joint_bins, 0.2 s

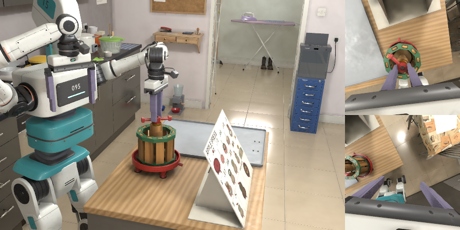R joints 144 45 -102 96 -49 112 -105, 360 -231 1260, 0 0 -100, -34 -94 0, 128. L joints 115 31 -94 92 -69 98 -111, 458 132 1115, 1 0 -100, 12 -99 0, 33. Torso joints 385. Base. Camera 1248 -1099 1679, -47 81 -35, 86 51 2

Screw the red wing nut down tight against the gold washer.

128 128 128 128 128 128 128 255 128 128 128 127 128 128 128 112 128 128 128 128
